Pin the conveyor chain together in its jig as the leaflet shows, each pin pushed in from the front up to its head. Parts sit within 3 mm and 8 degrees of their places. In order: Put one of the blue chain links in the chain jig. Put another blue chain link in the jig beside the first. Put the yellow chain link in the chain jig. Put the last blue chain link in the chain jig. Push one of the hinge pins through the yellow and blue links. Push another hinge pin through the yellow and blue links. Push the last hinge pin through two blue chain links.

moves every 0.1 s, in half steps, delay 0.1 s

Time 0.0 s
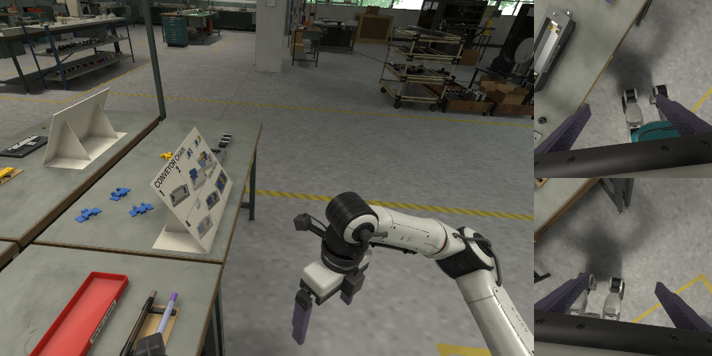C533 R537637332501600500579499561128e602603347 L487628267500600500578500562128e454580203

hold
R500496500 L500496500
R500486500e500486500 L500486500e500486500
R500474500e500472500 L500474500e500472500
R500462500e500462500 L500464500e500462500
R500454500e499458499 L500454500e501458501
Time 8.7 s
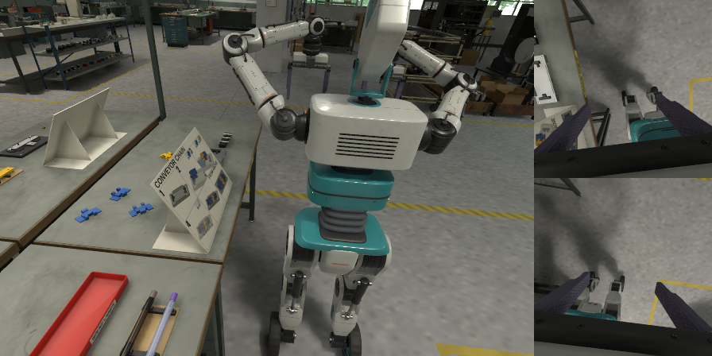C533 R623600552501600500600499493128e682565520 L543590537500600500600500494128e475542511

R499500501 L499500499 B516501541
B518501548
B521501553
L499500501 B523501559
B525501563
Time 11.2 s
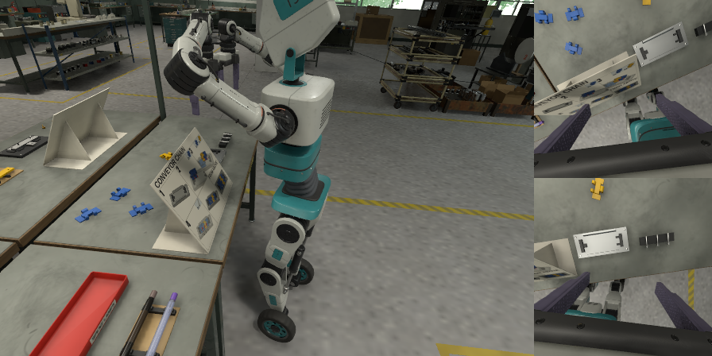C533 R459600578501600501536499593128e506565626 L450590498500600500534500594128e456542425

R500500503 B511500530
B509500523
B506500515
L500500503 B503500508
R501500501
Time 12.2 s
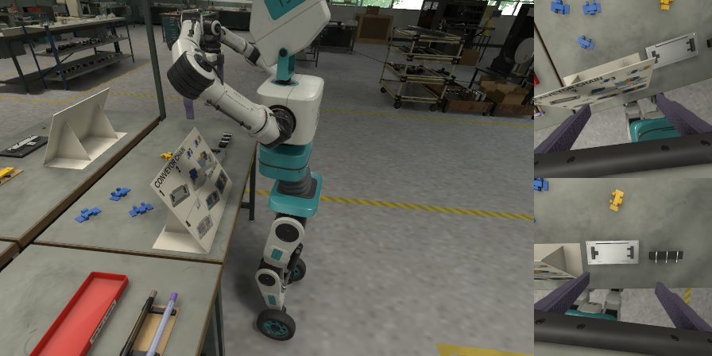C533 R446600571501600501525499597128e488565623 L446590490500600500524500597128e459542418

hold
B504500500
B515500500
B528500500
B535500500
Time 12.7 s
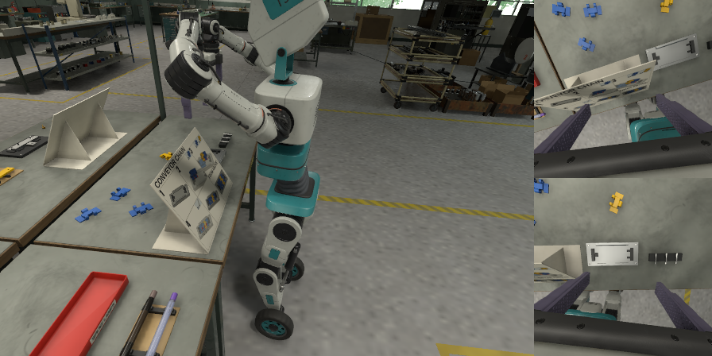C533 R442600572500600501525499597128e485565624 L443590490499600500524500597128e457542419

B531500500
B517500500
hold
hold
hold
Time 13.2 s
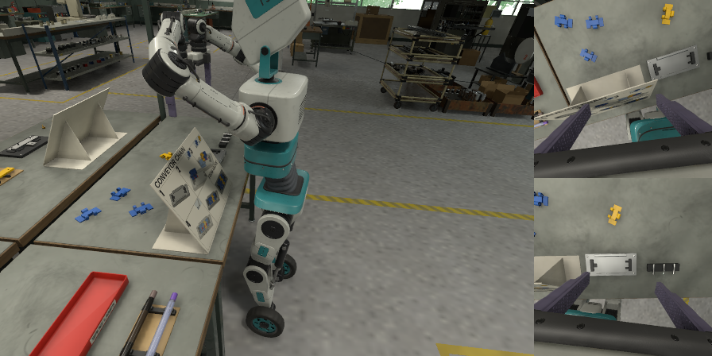C533 R431600575501600501525499597128e473565627 L431590493500600500524500597128e445542422

hold
hold
hold
hold
Le514486499
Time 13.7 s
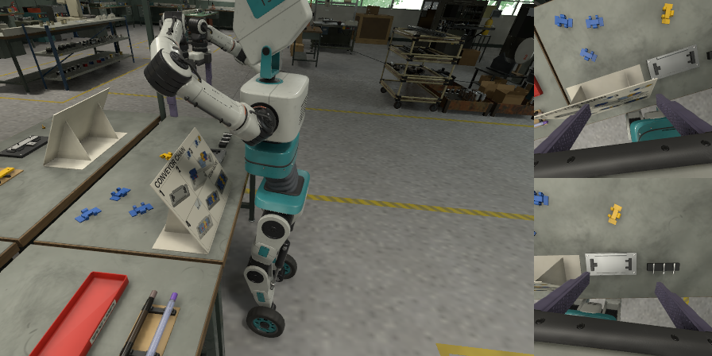C533 R431600575501600501525499597128e474565627 L432590493500600500524500597128e445542422

Le530470500
Le538464502
Le540464504
Le541464508
Le543462509
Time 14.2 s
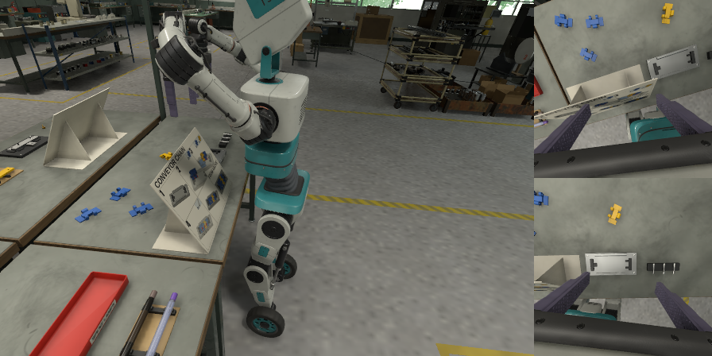C533 R431600575501600501525499597128e474565627 L432590493500600500524500597128e453535422

Le545464513
Le536472511
hold
hold
hold
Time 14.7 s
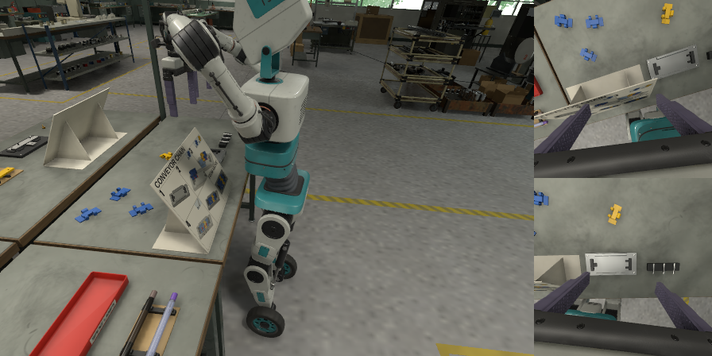C533 R431600575501600501525499597128e474565627 L432590493500600500524500597128e462527424

R497504500500504500460 L490502499500508500460e483510498
R492510500500508500460e503494500 L477504498499520499460e463526496
R483522498500516497460e504488498 L456510495498538496460e440542497
R474534496500526497460e503488497 L436516493498554496500
R464544495497534497460e500488494 L424522491498566496500
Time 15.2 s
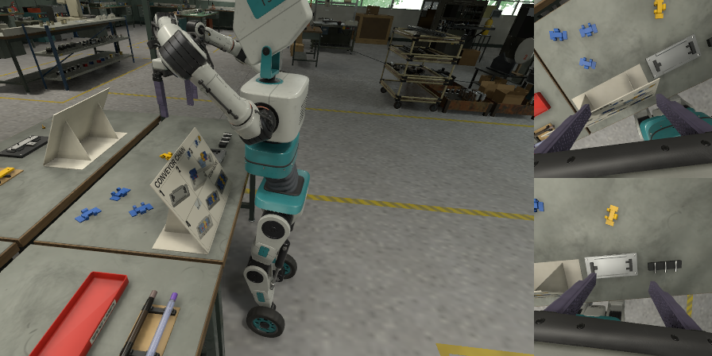C533 R429603574502600501535499594092e474564627 L425592492502600499544500590118e454533424

R459552495497542497472e497486489 L420524493496572496460
R453562495497550497500e488500486 L420528493494576497468e458526529
R449570494497554497500 L423534493496578499500e462526527
R449576494497556497500 L426542492494578500500e462530525
R447574493496556499500 L430548494494576500500e463530523
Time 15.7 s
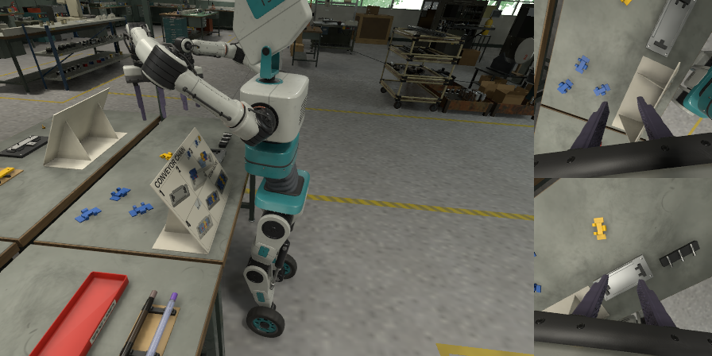C533 R416620573505600497572499569056e471564623 L403600490503600493592500539055e441541431

R444572493496554499500 L433552494493576502500e467532519
R444572493494554497500 L436556493494578503500e471534514
R444572493494556500500e477546484 L437564495494578503500e475534510
R444572493496556502500 L437570495493578505500e475540504
R444570493494556500500 L440574495493578505500e476548497
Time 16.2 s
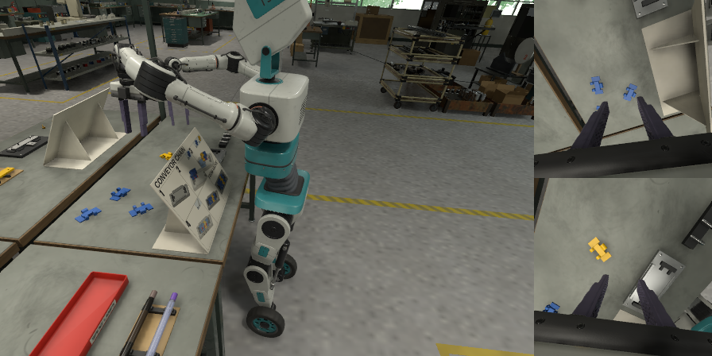C533 R401641571504599490598498522056e463574618 L385616488496599487594500466055e432551436

R443570494493556502500 L442576496496576504500e480548493
R443570494494554503500 L443576497497576506500e485542489
R447568493494552503500 L446576500496578507500e487540488
R453566493497546503500 L448578501498578509500e488542486
R460564494497538503500 L448580504499576507500e491544486
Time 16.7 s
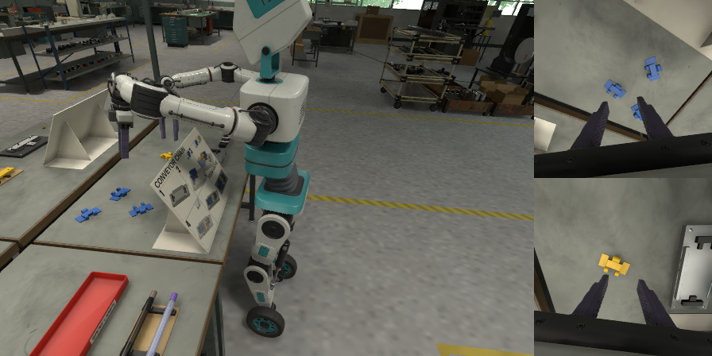C533 R386660569497599484596498470056e457584611 L369637487483598491546500411055e426563435

R471558493497526503500 L446584503499576507500
R483550495497518503500 L446588503500574508500
R493536496 L456586501502562507500
R496520499 L467578500502546504500
R500508500501502501500 L480558501502528504500
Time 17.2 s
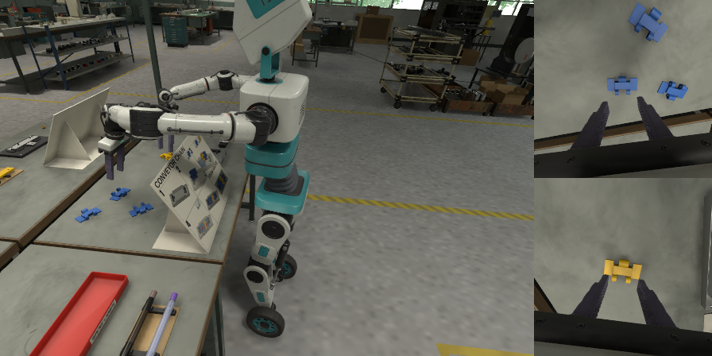C533 R380674568493598484588499453056e454593606 L355661488476597504483500402055e423578432

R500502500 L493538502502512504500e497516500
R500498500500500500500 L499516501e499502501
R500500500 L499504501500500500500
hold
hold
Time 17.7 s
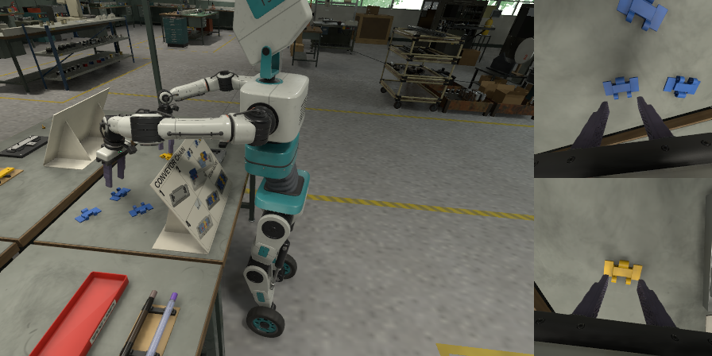C533 R380675568492598484588499452056e454593606 L353668488475597507474500403055e422583433

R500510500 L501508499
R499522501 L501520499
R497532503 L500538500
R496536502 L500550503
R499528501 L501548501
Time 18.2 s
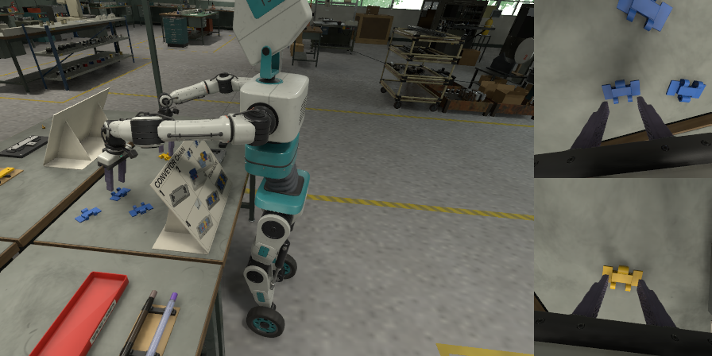C533 R380680568492598484588499452056e454596605 L354674488475597507474500403055e422585433

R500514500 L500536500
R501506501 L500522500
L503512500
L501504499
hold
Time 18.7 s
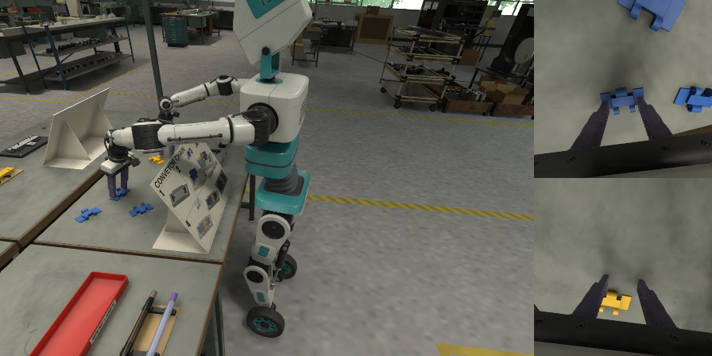C533 R380683568492598484588499453056e454598604 L354682488475597507474500403055e421590435

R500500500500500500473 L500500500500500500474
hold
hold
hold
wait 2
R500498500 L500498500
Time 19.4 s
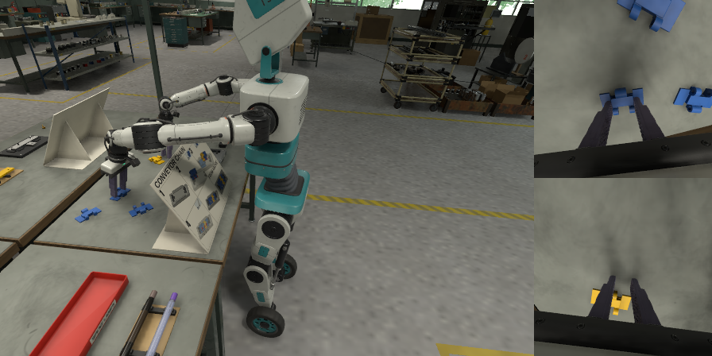C533 R380683568492598484588499453029e454598604 L354682488475597507474500403041e421590435

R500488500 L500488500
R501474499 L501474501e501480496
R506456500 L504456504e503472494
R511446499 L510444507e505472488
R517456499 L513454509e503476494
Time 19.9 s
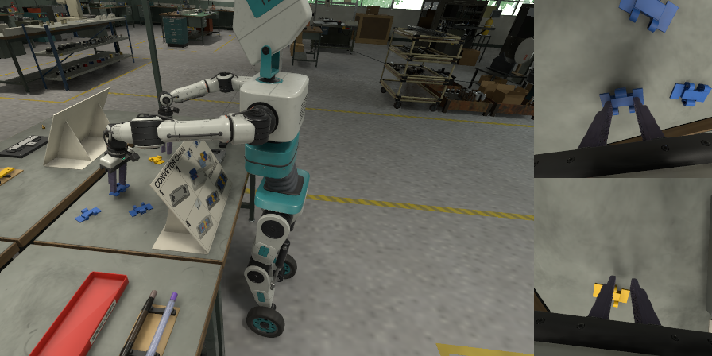C533 R381676568492598484588499453029e454594605 L355675489475596507474500403041e422586434

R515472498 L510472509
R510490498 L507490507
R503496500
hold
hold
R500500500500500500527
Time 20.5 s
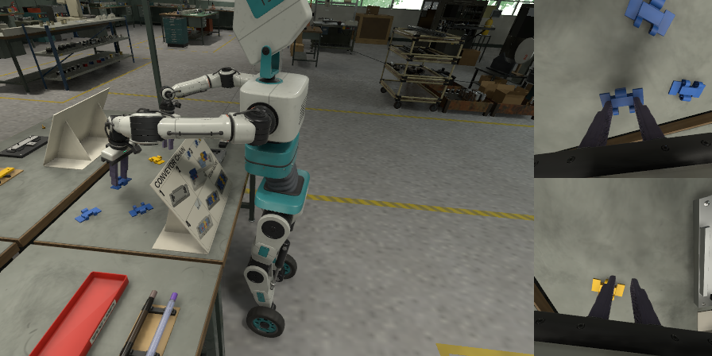C533 R383670568492598484588499453029e456590610 L357669490475597507474500403041e422583433

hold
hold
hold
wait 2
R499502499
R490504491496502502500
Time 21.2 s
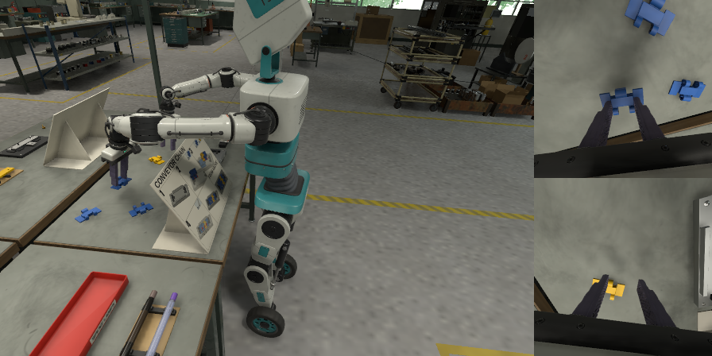C533 R383670568492598484588499452056e456590610 L357669490475597507474500403041e422583433

R476506481493504505500
R456508468488506508500
R441512458483508509500
R443520459483508509500
R456526468488506508500
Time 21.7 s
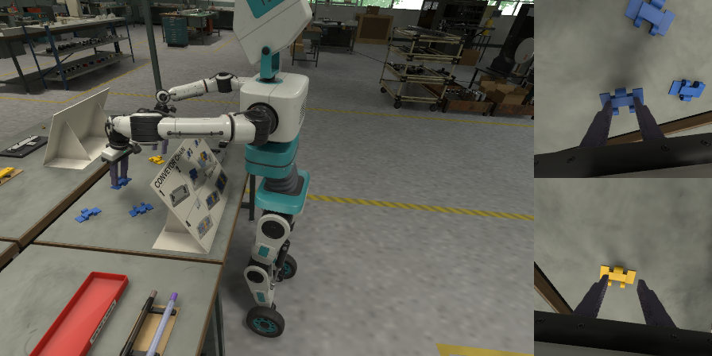C533 R373673560486596474585499448056e453595603 L357669490475597507474500403041e422583433

R474534482492504506500
R491540492
R499532499
R500518500
hold
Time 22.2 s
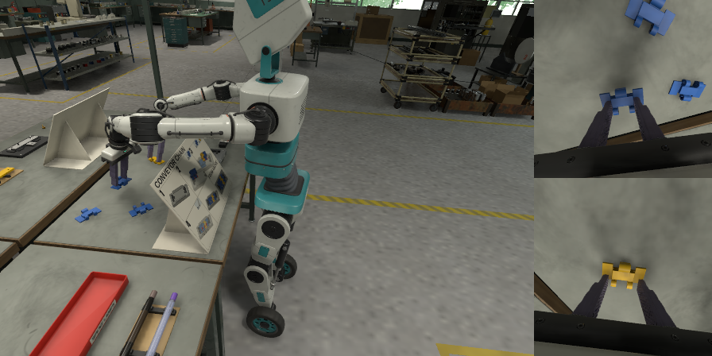C533 R368681557482594470584499446056e452602595 L357669490475597507474500403041e422583433

hold
hold
R500500500500500500473
R500500500
hold
hold
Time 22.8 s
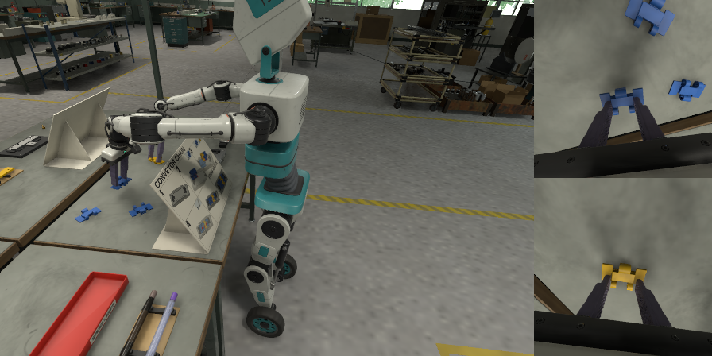C533 R368682557482594470584499446041e452602595 L357669490475597507474500403041e422583433

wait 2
R500498500
R500488500
R501474501
R507458504
R512448505
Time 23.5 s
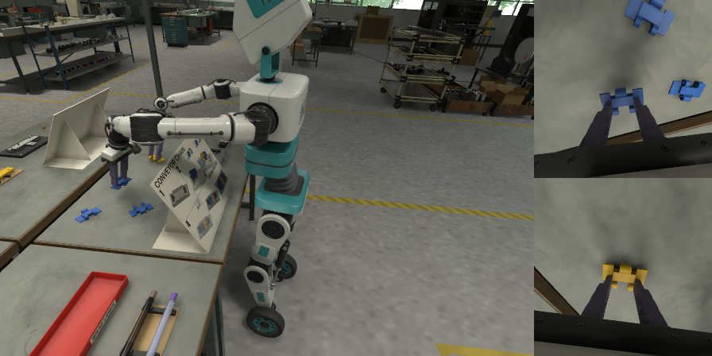C533 R368678557482594470584499446041e452601596 L357669490475597507474500403041e422583433

R516456503500500500500
R516472501
R510488501
hold
hold
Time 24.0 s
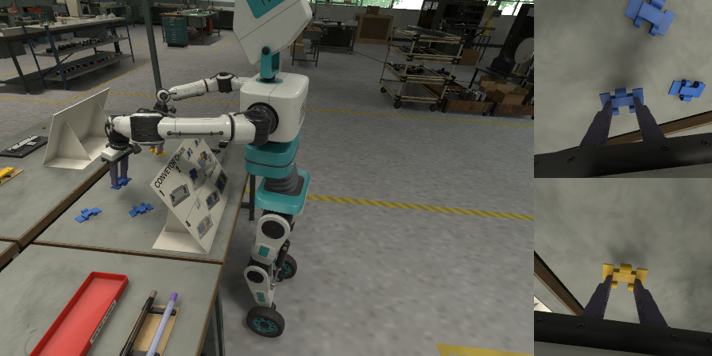C533 R372670558482594470584499446041e454595604 L357669490475597507474500403041e422583433

hold
R512500508500498500500 L505492507500496500500
R525498520500494500500 L512486516500490500500
R543496542500488500500 L527486535500478500500
R564496560500482500500 L541492553500466500500
R580494572499478499500 L553494569500454500500e489480554
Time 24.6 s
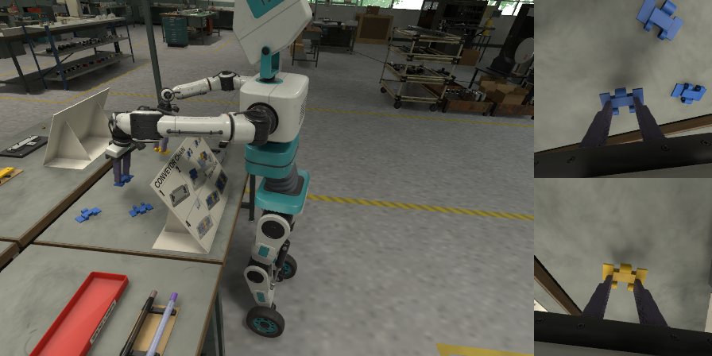C533 R377669562483594470587500450041e457594611 L360667494475597505483501401041e422581435

R589492580500476497500 L564496582500446500500e487480574
R591492582500476497500 L570500587500442500500e488488588
R592492580500474497500 L572502587500440500500e492494595
R592494583500474497500 L579502585500440500500e498498598
R592496583499476499500 L586500581501440499500e503502595
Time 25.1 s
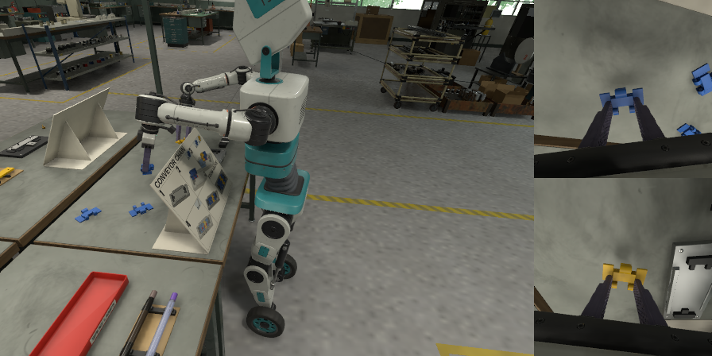C533 R401667584490594467596500470041e477593635 L378666516475596492533501406041e419577456

R586496575499478499500 L592500575501438499500e509506589
R576498566500480497500 L597502569500436500500e514508586
R555498547500484497500 L605502554500436500500e516502571
R534498528501490499500 L613500542500438500500e517500559
R515500513501496499500 L616498532501440499500e515500546
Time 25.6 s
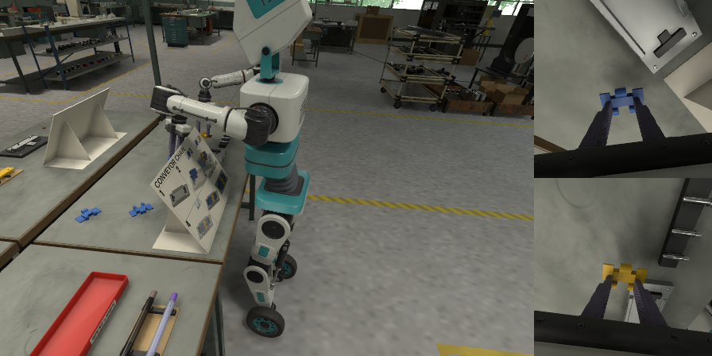C533 R422666602497594465599500489041e496592646 L404667536484596479580501441041e422578479

R504500504 L613500524501444499500e513502536
L597506518500450500500e511504529
L578512512499460499500e510506525
L551516509500474497500
L527518506501486499500
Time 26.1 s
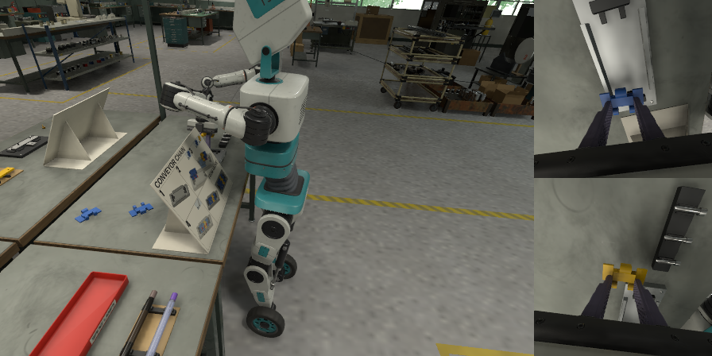C533 R424666604498594465600499491041e498592647 L433668542495596474599501486041e426578490

L509514502
L500508500500498500500
hold
hold
L499500501
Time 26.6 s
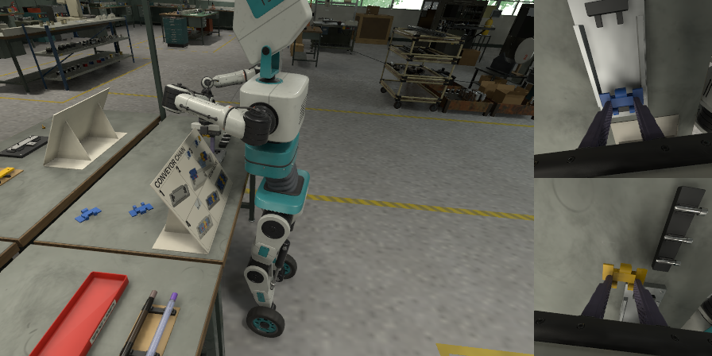C533 R424666604498594465600499491041e498592647 L436671543497596474600501493041e426580491

hold
L500502500
L500512500
L500522500500498500500
L500524500
L499520501
L499514501
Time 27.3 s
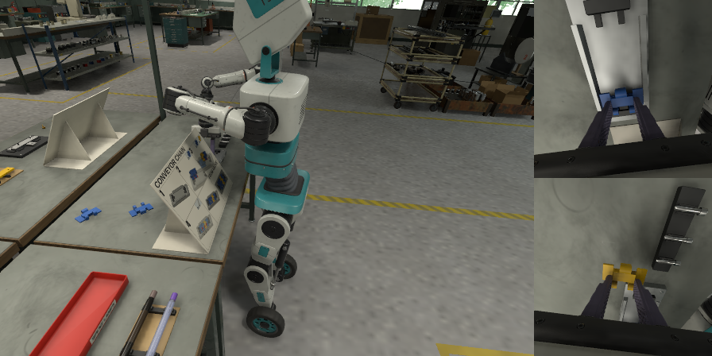C533 R424666604498594465600499491041e498592647 L436675543498596474600500493041e426583492

L499508501
L500504500
hold
hold
L500504500500500500514
L500504500500500500509
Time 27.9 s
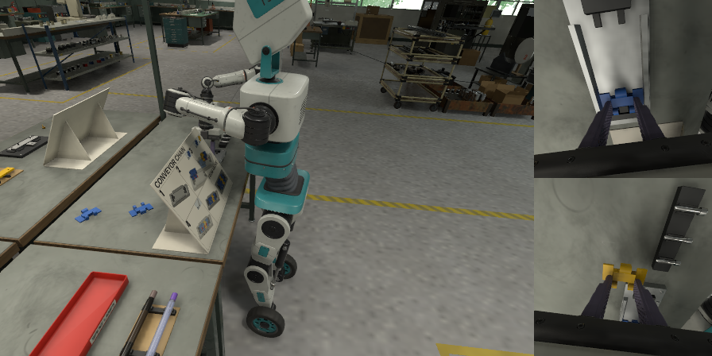C533 R424666604498594465600499491041e498592647 L436677543498596474600500493041e426584492

hold
hold
hold
hold
L500494500
L500482500
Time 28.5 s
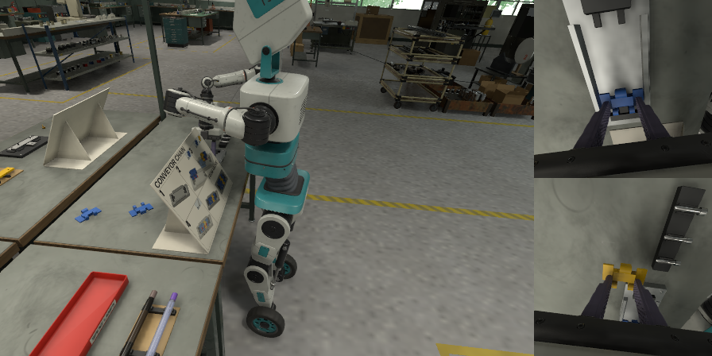C533 R424666604498594465600499491041e498592647 L436677543498596474600500493050e426584492

L492468500500504500506
L476458500500512500500
L448460501503526500500e496474486
L417474506503540500500e496482486
L395488503504552498500e490500478
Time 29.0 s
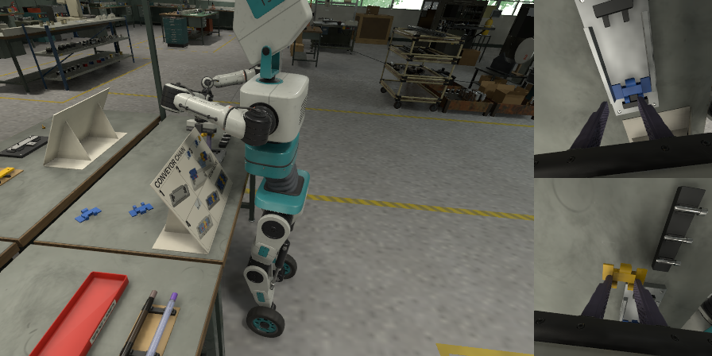C533 R424666604498594465600499491041e498592647 L428668544494597476598501479056e426579489

L385498496504560498500e487506470
L388502477504566498500e484502456
L404502454504570498500e478498429
L424500432506570497500e475496402
L445500412506570497500e480492385
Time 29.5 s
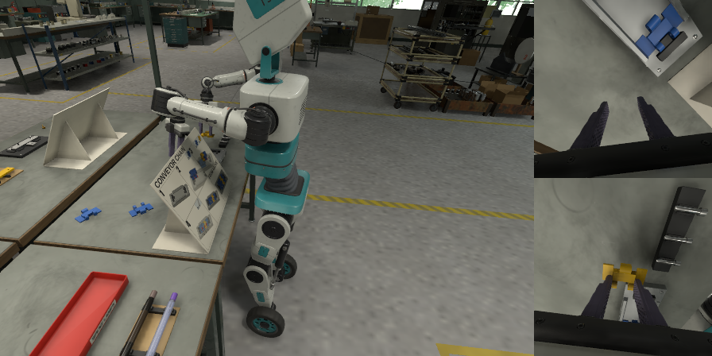C533 R424666604498594465600499491041e498592647 L399667537485598486568500427056e421580478

L461500400504568496500e489492377
L476502392503564494500e502492372
L483504388501562496500e513494375
L484504386500560494500
L484504386500558494500
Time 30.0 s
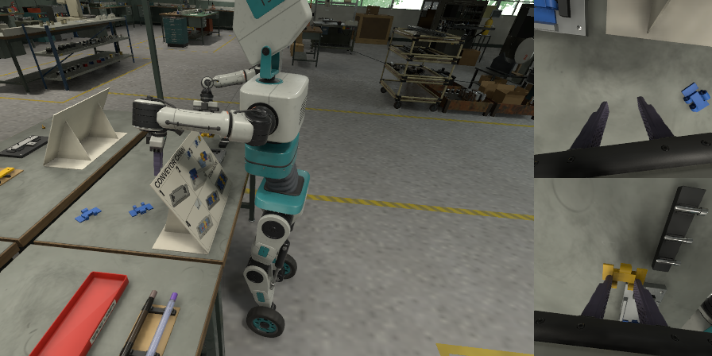C533 R424666604498594465600499491041e498592647 L390668508484599499512501401056e420577444

L489504387498558496500
L490504389497558494500e542506409
L487504392497558494500e544504421
L488510400498552496500
L490518413497544497500
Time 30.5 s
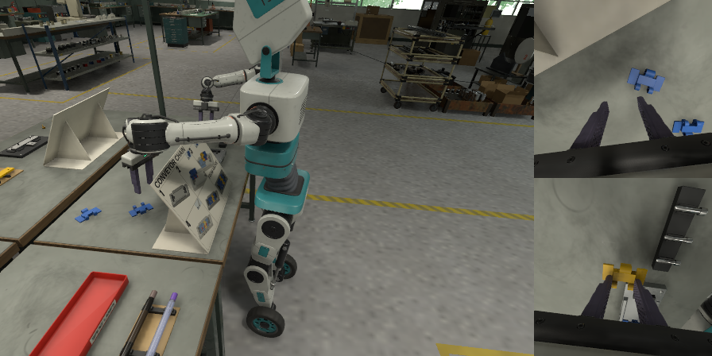C533 R424666604498594465600499491041e498592647 L386669477490599506458501409056e431580416

L493522437497532497500
L497524465497518497500
L499518486
hold
L500502500
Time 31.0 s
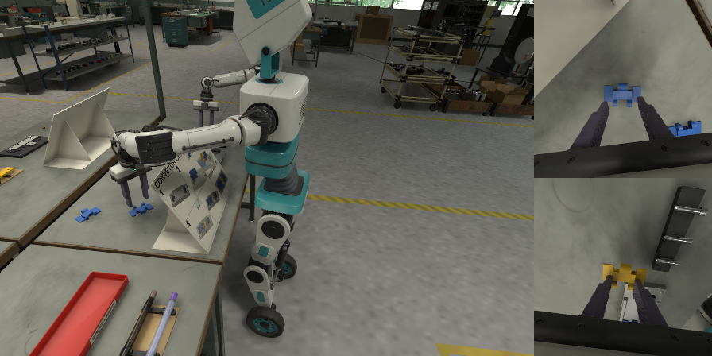C533 R424666604498594465600499491041e498592647 L384674465493600506440501420056e436584408

hold
hold
L501508501500506500500
L501520501500512500500
L501530501500510500500
L501534501500508500500
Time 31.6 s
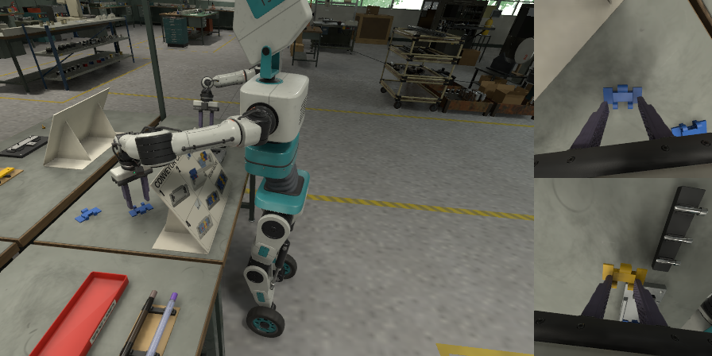C533 R424666604498594465600499491041e498592647 L385677465494600506436501423056e436584408

L501526501
L500514500
L500506500
hold
hold
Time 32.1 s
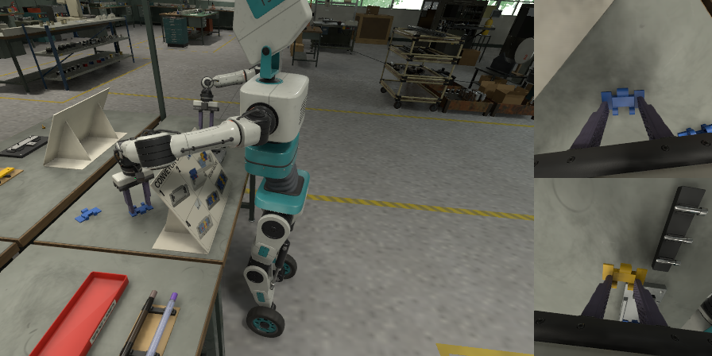C533 R424666604498594465600499491041e498592647 L385682466494600506434501425056e435587409

L501500501500500500473
hold
L500500500
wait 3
L500498500
L500488500e501488499
L500474500
